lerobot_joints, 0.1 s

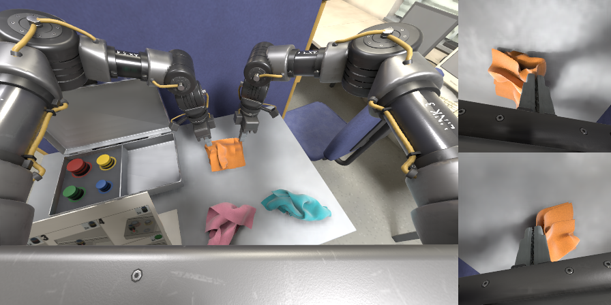R joints 94 8 -109 79 -67 17 64, 544 -51 75, -12 14 -98, -98 -17 9, 2. L joints 98 14 -115 93 -58 12 91, 522 77 73, -6 -17 -98, 98 17 -9, 2. Torso joints 717. Base. Head 0 56. Camera 121 0 600, 56 0 -83, 0 -100 0
{"right_j1.pos": 94.4, "right_j2.pos": 7.7, "right_j3.pos": -109.2, "right_j4.pos": 79.0, "right_j5.pos": -66.8, "right_j6.pos": 16.6, "right_j7.pos": 63.7, "right_grip.pos": 2, "left_j1.pos": 98.0, "left_j2.pos": 13.8, "left_j3.pos": -114.7, "left_j4.pos": 93.3, "left_j5.pos": -57.8, "left_j6.pos": 11.5, "left_j7.pos": 90.9, "left_grip.pos": 2, "t1.pos": 716.6, "forward.pos": 0.0, "left.pos": 0.0, "turn_left.pos": 0.0, "pan.pos": -0.1, "tilt.pos": 56.2}

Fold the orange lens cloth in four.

{"right_j1.pos": 93.1, "right_j2.pos": 3.8, "right_j3.pos": -111.8, "right_j4.pos": 69.3, "right_j5.pos": -66.9, "right_j6.pos": 20.9, "right_j7.pos": 58.5, "right_grip.pos": 1, "left_j1.pos": 96.2, "left_j2.pos": 12.8, "left_j3.pos": -115.9, "left_j4.pos": 86.5, "left_j5.pos": -57.1, "left_j6.pos": 14.9, "left_j7.pos": 86.1, "left_grip.pos": 0, "t1.pos": 716.7, "forward.pos": 0.0, "left.pos": 0.0, "turn_left.pos": 0.0, "pan.pos": -0.1, "tilt.pos": 56.2}
